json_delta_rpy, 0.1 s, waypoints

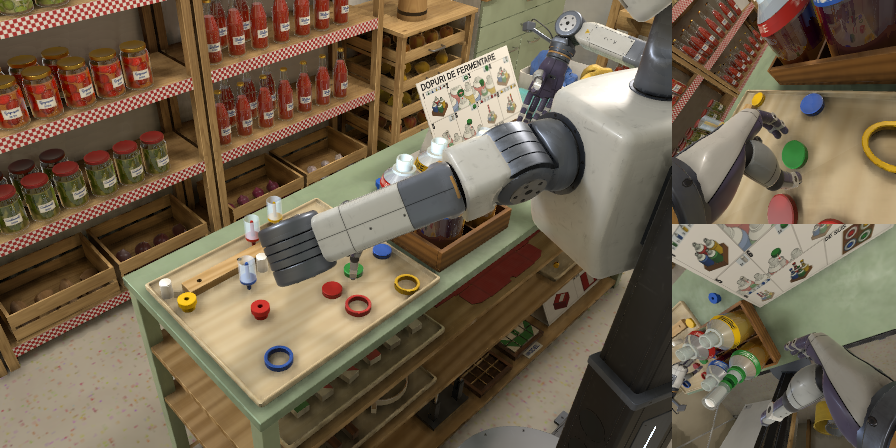R 576 -223 269, -58 75 -33, 37 -13 -92, 96, tips 15 -12 123, 21 106 124, 4 106 125, -13 107 122, -28 104 102. L 431 318 35, 0 0 -100, -94 34 0, 63, tips 15 -7 125, 24 -86 125, 7 -86 125, -10 -40 66, -21 -39 60. Base. Camera -549 753 963, 74 -30 -61, -37 -93 0

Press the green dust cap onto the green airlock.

{"right": {"position": {"x": 0.8, "y": 0.8, "z": -0.5}}, "left": {"position": {"x": 0.0, "y": 0.0, "z": -14.0}, "rotation": {"roll": -0.6, "pitch": -0.7, "yaw": 0.0}, "thumb": {"thumb_x": 0.1, "thumb_y": 0.8, "thumb_z": -0.2}, "index": {"index_x": 0.0, "index_y": -0.2, "index_z": 0.0}, "middle": {"middle_x": 0.0, "middle_y": -0.1, "middle_z": 0.0}, "little": {"little_x": 0.3, "little_y": -0.5, "little_z": -0.3}}, "base": {"forward": 0.0, "left": 0.1, "turn_left": 0.0}}
